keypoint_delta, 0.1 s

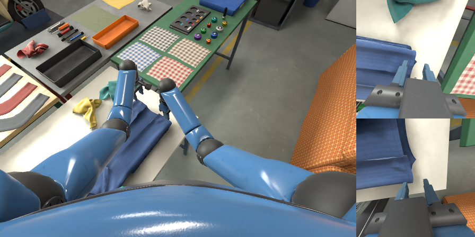R -46 757 431, 1 100 -1, 57 0 82, 41. L -232 757 555, -3 100 6, 57 -3 82, 42. Base. Head 0 62. Camera 1666, 0 88 47, 100 0 0

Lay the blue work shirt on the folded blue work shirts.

R498499497501500501501499501 L498499497501499502501499502 B484511500
